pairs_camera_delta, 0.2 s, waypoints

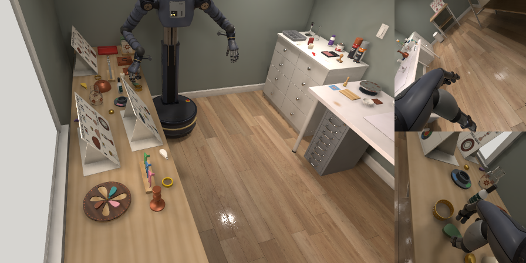R -486 -409 2076, -7 75 65, -42 57 -71, 36, tips 15 21 124, 24 72 125, 6 73 125, -10 40 66, -21 39 59. L 265 -600 2137, -7 76 65, -29 -64 71, 96, tips 15 12 123, 21 -106 124, 4 -106 125, -13 -107 122, -28 -104 102. Base. Camera 1890, 7 -76 -65

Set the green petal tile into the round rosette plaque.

R: position x=-1 y=+12 z=+9 grip=-1 thumb thumb_x=+0 thumb_y=+0 thumb_z=+0 index index_x=+0 index_y=+0 index_z=+0 middle middle_x=+0 middle_y=+0 middle_z=+0 ring ring_x=+0 ring_y=+0 ring_z=+0 little little_x=+0 little_y=+0 little_z=-1 | L: position x=+0 y=+0 z=+0 | base forward=+0 left=+0 turn_left=+0.0
